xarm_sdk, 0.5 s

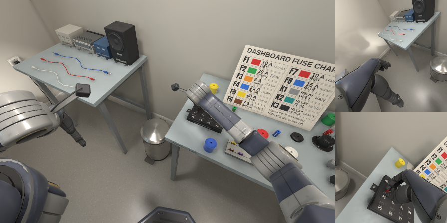R 616 -48 58, 2 -1 -100, 95 -31 2, 1, tips 15 38 125, 24 55 125, 7 54 126, -10 42 56, -22 42 51. L 303 337 233, 8 -5 -100, -58 -82 0, 96, tips 15 12 123, 21 -106 124, 4 -106 125, -13 -107 122, -28 -104 102. Base. Camera 108 14 625, 62 11 -77, 17 -99 0
right.set_servo_cartesian([616.4, -48.2, 58.4, 179.0, 0.2, 72.1])
right.set_gripper_position(9)
right.move_thumb(15.4, 38.3, 124.6)
right.move_index(24.0, 54.9, 125.2)
right.move_middle(6.6, 53.6, 125.8)
right.move_ring(-10.5, 41.9, 56.1)
right.move_little(-21.9, 41.6, 50.7)
left.set_servo_cartesian([302.8, 336.7, 233.2, -179.9, -5.5, -35.3])
left.set_gripper_position(850)
left.move_thumb(15.0, 12.0, 123.1)
left.move_index(21.1, -105.6, 124.2)
left.move_middle(4.0, -106.2, 125.3)
left.move_ring(-12.6, -106.9, 121.5)
left.move_little(-28.2, -104.4, 102.2)
base.move(0.0, 0.0, 0.0)

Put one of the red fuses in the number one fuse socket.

right.set_servo_cartesian([616.2, -46.4, 52.8, 178.6, 2.2, 76.1])
right.set_gripper_position(0)
right.move_thumb(18.4, 60.4, 115.6)
right.move_index(22.0, 44.5, 121.7)
right.move_middle(5.6, 42.6, 120.3)
right.move_ring(-10.7, 42.1, 56.0)
right.move_little(-21.2, 40.8, 51.0)
left.set_servo_cartesian([302.8, 336.8, 233.2, -179.8, -5.6, -35.3])
